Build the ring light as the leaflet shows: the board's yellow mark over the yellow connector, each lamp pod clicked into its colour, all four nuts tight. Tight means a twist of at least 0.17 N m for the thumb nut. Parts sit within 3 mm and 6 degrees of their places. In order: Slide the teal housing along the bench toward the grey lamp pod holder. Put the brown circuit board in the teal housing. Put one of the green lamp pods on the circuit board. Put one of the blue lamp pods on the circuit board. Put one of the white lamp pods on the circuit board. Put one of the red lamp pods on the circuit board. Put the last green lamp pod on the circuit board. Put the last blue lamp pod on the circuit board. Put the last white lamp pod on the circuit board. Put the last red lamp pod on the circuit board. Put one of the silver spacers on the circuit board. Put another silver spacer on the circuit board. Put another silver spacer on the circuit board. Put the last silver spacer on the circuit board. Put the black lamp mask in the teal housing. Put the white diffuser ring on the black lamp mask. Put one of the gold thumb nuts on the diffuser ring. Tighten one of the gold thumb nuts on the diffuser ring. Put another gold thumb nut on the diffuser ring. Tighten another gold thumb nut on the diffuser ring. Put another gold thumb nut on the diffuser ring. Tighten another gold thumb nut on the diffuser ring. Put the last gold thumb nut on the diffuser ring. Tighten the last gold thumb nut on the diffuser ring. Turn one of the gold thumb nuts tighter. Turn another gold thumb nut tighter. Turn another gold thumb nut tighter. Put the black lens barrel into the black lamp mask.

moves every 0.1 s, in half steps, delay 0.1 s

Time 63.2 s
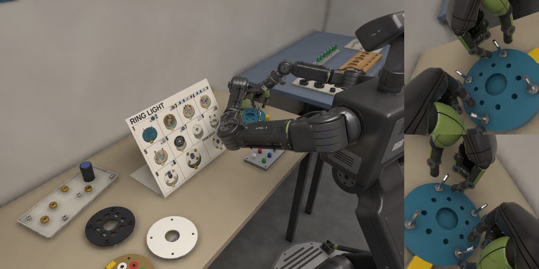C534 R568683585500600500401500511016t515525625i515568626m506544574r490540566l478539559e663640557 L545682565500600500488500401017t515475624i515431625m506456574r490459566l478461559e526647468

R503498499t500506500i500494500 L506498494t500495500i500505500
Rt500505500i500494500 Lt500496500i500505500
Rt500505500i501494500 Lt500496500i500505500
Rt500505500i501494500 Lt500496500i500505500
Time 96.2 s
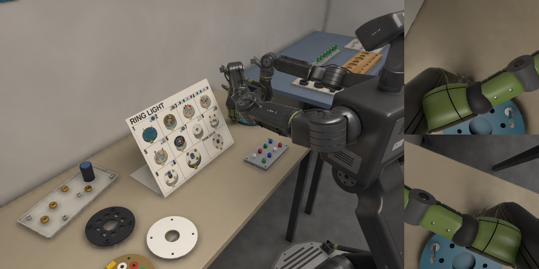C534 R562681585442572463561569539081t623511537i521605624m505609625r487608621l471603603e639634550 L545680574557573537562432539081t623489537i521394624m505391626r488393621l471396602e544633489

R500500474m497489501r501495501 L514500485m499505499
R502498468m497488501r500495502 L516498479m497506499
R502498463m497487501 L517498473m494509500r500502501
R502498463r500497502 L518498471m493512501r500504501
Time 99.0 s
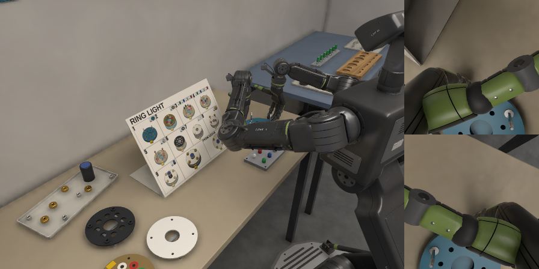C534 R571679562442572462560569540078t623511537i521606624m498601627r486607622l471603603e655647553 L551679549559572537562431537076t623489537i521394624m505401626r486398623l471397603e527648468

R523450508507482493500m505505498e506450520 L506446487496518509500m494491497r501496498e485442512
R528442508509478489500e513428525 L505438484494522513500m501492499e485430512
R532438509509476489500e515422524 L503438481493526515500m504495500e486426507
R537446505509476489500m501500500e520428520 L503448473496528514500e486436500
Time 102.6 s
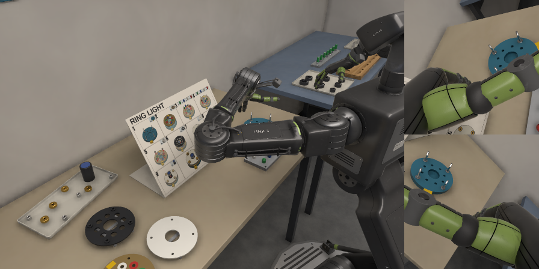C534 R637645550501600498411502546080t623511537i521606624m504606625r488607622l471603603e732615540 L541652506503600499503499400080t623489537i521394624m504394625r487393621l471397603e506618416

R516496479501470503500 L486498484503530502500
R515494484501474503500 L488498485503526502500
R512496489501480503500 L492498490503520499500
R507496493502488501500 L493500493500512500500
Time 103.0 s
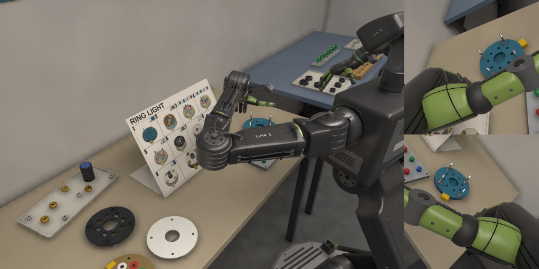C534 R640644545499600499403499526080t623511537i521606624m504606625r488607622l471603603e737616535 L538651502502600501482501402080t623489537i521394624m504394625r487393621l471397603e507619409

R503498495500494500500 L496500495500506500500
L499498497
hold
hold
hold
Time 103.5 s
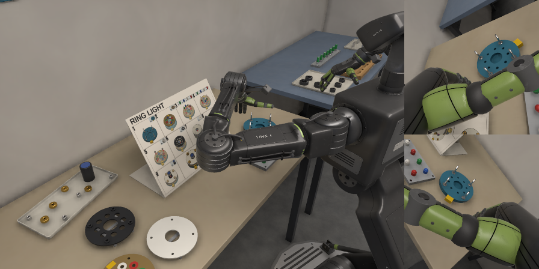C534 R641644545499600499402499521080t623511537i521606624m504606625r488607622l471603603e738616534 L537652502502600501478502403080t623489537i521394624m504394625r487393621l471397603e508619407

hold
R500500500 L500498500
hold
L500500500
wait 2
Lt500500501
Lt497506515r500501501
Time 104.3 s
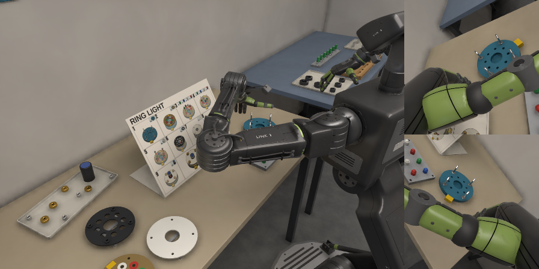C534 R641645545499600499402499521080t623511537i521606624m504606625r488607622l471603603e738616534 L537652502502600501478502403080t623489537i521394624m504394625r487393621l471397603e507619408

Lt481518545i501500500r500522501l501507503
Lt455524564i502500500m501500500r501554486l505535505
Lt427519563i502500500m502500500r502560460l507559486
Lt413506542i502500500r503539447l507554459
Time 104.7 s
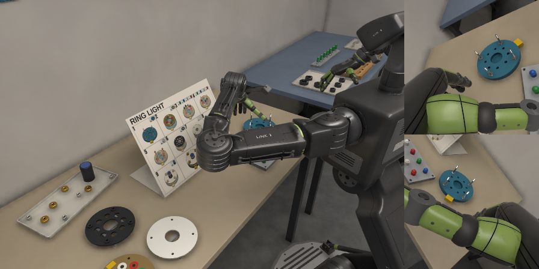C534 R641645545499600499402499521080t623511537i521606624m504606625r488607622l471603603e738616534 L537652502502600501478502403096t593511593i522394624m505394625r487435616l473421610e507619408

Lr502513460l505527453
Ll505504472
Lt490498501l502498490
Rt496493516i494500500m500474497r500475500l502485506 Lt496499500l501499497
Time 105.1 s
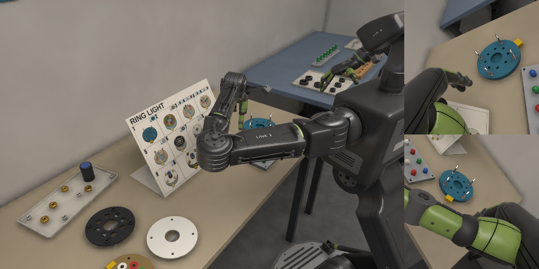C534 R641645545499600499402499521080t623511537i521606624m504606625r488607622l471603603e738616534 L537652502502600501478502403096t518513623i524394624m506394625r490460567l478462562e507619408

Rt480482545m502441468r501439478l506451499
Rt454477565m502444454r502439444l508438473
Rt426482563l506456452
Rt413495541l506488458
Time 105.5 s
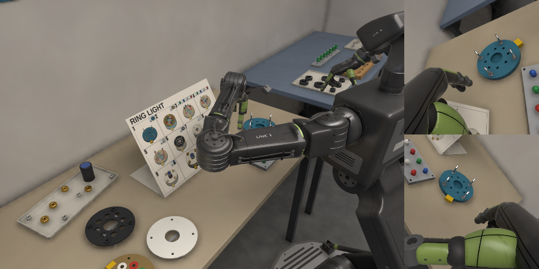C534 R641645545499600499402499521072t592489594i515605624m506546588r490541582l473540591e738616534 L537652502502600501478502403096t515512623i524394624m506394625r490460566l479461560e507619408

Rm501498493l503503482
Rm501500495l501502495
Rt489502501l501500498
R501498498
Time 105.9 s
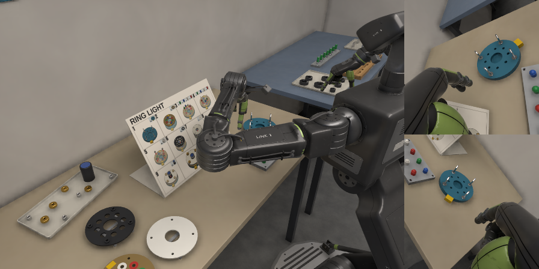C534 R641645545499600499402499521072t517488623i515605624m506543576r490540567l479539561e738616534 L537652502502600501478502403096t515512623i524394624m506394625r490460566l479461560e507619408

hold
Rt501500500 B498504500
Rt501500500 B494511500
B489519500
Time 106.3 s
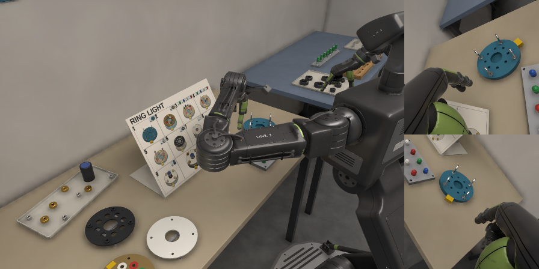C534 R641645544498600499402499521072t515488623i515605624m507544575r490540566l479539560e738616533 L537652502502600501478501403096t515512623i524394624m506394625r490460566l479461560e507619407

B484527500
B479535500
L497498493 B475542500
B472548499
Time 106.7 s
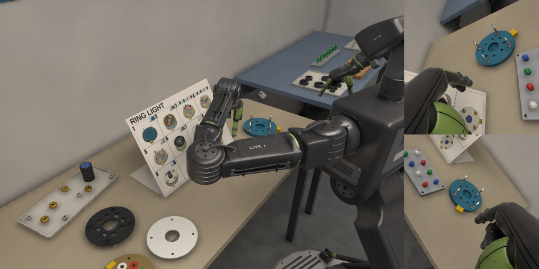C534 R634645530499600499402499521072t515488623i515605624m507544575r490540566l479539560e732616522 L530652487502600501478501403096t515512623i524394624m506394625r490460566l479461560e501619395

B470552499
B469555500
B467557500
B466558500
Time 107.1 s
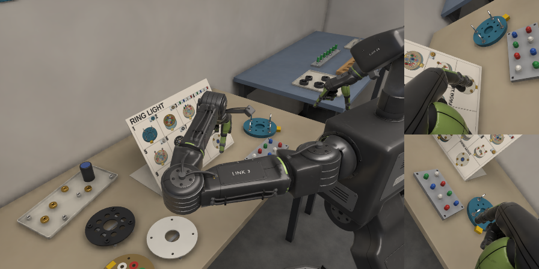C534 R621645506499600499402499522072t515488623i515605624m507544575r490540566l479539560e720616498 L517652464502600501478501403096t515512623i524394624m506394625r490460566l479461560e489619372

B466558500
B467557500
B468554499
B470551499
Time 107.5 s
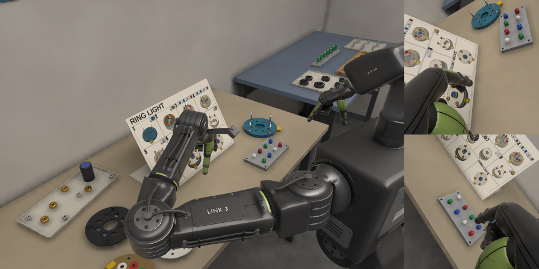C534 R607644480499600499402499522072t515488623i515605624m507544575r490540566l479539560e707616472 L504652437502600501478502403096t515512623i524394624m506394625r490460566l479461560e475619346

B474546500
B477539500
B481533500
B485526500
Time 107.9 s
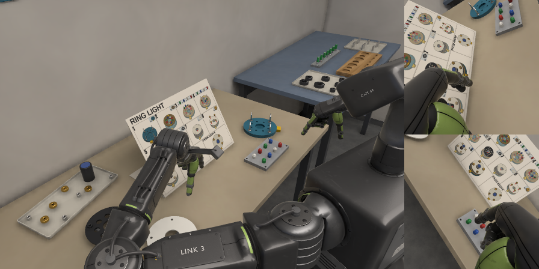C534 R597644460499600500402499522072t515488623i515605624m507544575r490540566l479539560e696616451 L493652417502600501478502403096t515512623i524394624m506394625r490460566l479461560e465619325

B490517500
B495509500
hold
hold
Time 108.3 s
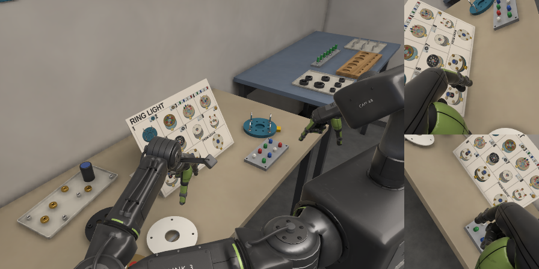C534 R594644453499600500402499522072t515488623i515605624m507544575r490540566l479539560e692616442 L490652410502600501478502403096t515512623i524394624m506394625r490460566l479461560e460619317

hold
hold
hold
hold
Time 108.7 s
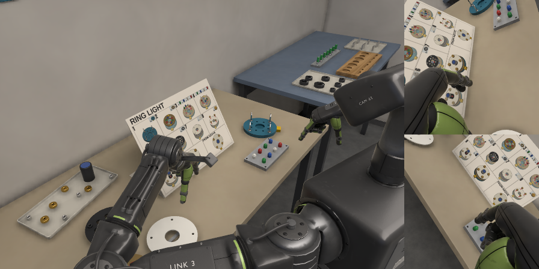C534 R594645454499600499402499522072t515488623i515605624m507544575r490540566l479539560e691616442 L490652411502600501477502403096t515512623i524394624m506394625r490460566l479461560e460619317

hold
hold
hold
hold
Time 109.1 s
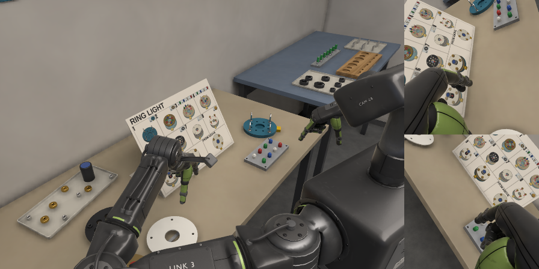C534 R594645454499600499402499522072t515488623i515605624m507544575r490540566l479539560e691616442 L490652411502600501477502403096t515512623i524394624m506394625r490460566l479461560e460619317

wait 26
L494500494500498500500t500487502i500514501m500511500
L487502487500494500500t500485502i500516501m500512500
L476506478500488500500t500487501m500511500
L467510470500484500500t500493500
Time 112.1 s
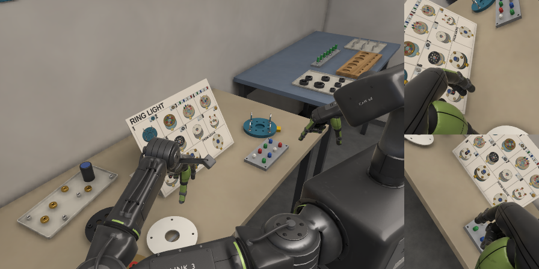C534 R594645454499600499402499522072t515488623i515605624m507544575r490540566l479539560e691616442 L488652410502600501481502402080t515501625i524409625m506404625r490460566l479461560e460619315

L457514460500478500500m500505500
L448518455500472500500t499489499i500516500m500514500
L443520452499470502500t500497498i500504500m500507500
L441520451499472502500t500503499i500496500m500498500
